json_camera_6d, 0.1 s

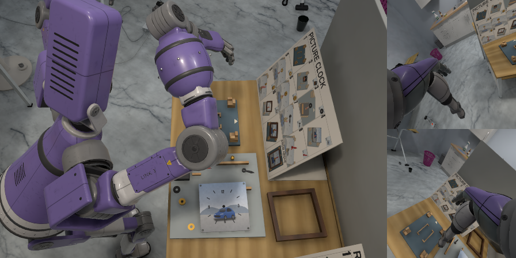R 38 -188 933, 4 50 86, 93 -33 15, 96, tips 15 -12 123, 21 106 124, 4 106 125, -13 107 122. L -224 -449 1141, 3 51 86, -93 33 -15, 96, tips 15 12 123, 21 -106 124, 4 -106 125, -13 -107 122. Base. Camera 1043, -4 -50 -86
{"right": {"position": [0.038, -0.188, 0.933], "rotation": [-0.365, -0.799, 0.478, 0.930, -0.333, 0.154], "gripper": 0.096, "thumb": [0.015, -0.012, 0.123], "index": [0.021, 0.106, 0.124], "middle": [0.004, 0.106, 0.125], "ring": [-0.013, 0.107, 0.122]}, "left": {"position": [-0.224, -0.449, 1.141], "rotation": [0.359, 0.799, -0.482, -0.933, 0.325, -0.154], "gripper": 0.096, "thumb": [0.015, 0.012, 0.123], "index": [0.021, -0.106, 0.124], "middle": [0.004, -0.106, 0.125], "ring": [-0.013, -0.107, 0.122]}, "base": [0.000, 0.000, 0.000]}

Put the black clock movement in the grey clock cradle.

{"right": {"position": [0.038, -0.188, 0.933], "rotation": [-0.365, -0.799, 0.478, 0.930, -0.333, 0.154], "gripper": 0.096, "thumb": [0.015, -0.012, 0.123], "index": [0.021, 0.106, 0.124], "middle": [0.004, 0.106, 0.125], "ring": [-0.013, 0.107, 0.122]}, "left": {"position": [-0.225, -0.449, 1.152], "rotation": [0.350, 0.792, -0.500, -0.936, 0.315, -0.155], "gripper": 0.096, "thumb": [0.015, 0.012, 0.123], "index": [0.021, -0.106, 0.124], "middle": [0.004, -0.106, 0.125], "ring": [-0.013, -0.107, 0.122]}, "base": [0.000, 0.000, 0.000]}
